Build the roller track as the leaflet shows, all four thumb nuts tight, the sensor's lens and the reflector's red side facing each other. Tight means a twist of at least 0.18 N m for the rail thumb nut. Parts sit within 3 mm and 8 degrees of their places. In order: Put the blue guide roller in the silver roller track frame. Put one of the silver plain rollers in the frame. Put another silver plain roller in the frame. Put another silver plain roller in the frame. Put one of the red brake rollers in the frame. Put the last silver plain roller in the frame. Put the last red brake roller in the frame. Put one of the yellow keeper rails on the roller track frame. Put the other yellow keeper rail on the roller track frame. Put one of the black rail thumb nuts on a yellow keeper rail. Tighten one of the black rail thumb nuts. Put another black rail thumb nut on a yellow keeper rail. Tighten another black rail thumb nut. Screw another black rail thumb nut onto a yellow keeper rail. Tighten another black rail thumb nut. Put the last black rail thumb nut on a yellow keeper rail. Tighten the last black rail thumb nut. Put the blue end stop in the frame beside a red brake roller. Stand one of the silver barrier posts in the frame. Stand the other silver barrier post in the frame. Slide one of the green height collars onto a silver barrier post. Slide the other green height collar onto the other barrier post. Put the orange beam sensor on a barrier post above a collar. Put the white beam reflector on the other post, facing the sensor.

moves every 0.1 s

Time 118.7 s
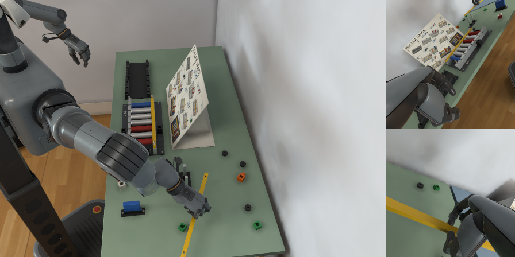C547 R503764402507600499588493453002t517531607i525556609m506545564r486542557e464645369 L365742587501600500405501530014t517475624i525433625m506456575r487459566e294642551

R503501506 L502503505
hold
R504501504
hold
hold
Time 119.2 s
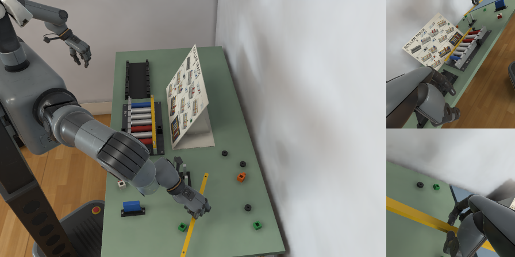C547 R505765404507600498588493453002t517531607i525556609m506545564r486542557e462645367 L366744589500600499405501530014t517475624i525433625m506456575r487459566e293642550

hold
hold
hold
hold
hold
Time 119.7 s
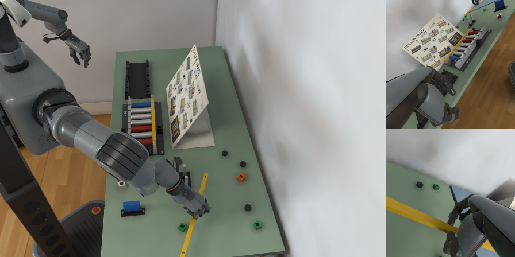C547 R505765403507600498588493453002t517531607i525556609m506545564r486542557e462645367 L365744589501600499405501530014t517475624i525433625m506456575r487459566e293642550

R496493502500497500500
R491488507500492500500
R479490519500481500500
R467494530500470500500
R462496534500464500500
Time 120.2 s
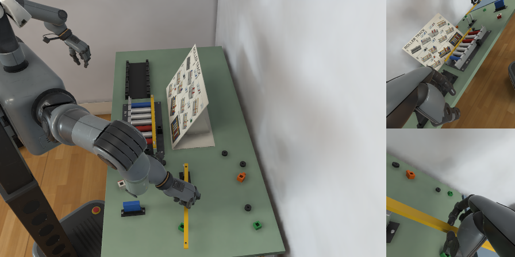C547 R494760413508600501599493485002t517531607i525556609m506545564r486542557e462639370 L365743589501600499405501530014t517475624i525433625m506456575r487459566e293642550

R460497534500463500500
R461497536500462500500
R462498537500462501500
R464498538500463501500
R465499539501463501500
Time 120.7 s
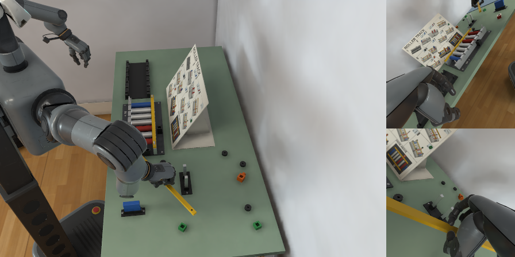C547 R473759433506600505585493552002t517531607i525556609m506545564r486542557e462639370 L365743589501600500405501530014t517475624i525433625m506456575r487459566e293642550

R467499541501462500500
R468500541501462500500
R469500542500462501500
R471500542500463501500
R475500540500466500500
